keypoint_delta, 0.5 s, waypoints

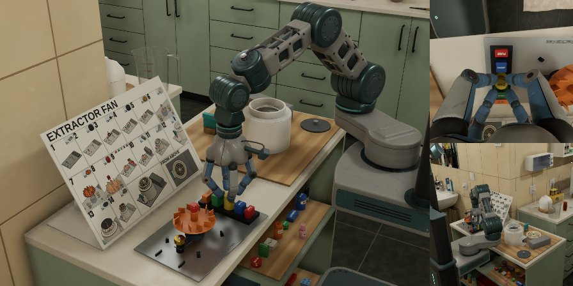R 25 729 1103, 0 100 0, -99 0 -16, 28, tips 0 -23 157, 23 0 157, 0 24 158, -24 0 157. Base. Camera 797, -1 47 88, 100 1 0

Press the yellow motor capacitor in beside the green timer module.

R500489500504501501495501499t500500500i501500500m500498500r499500500 B500500500
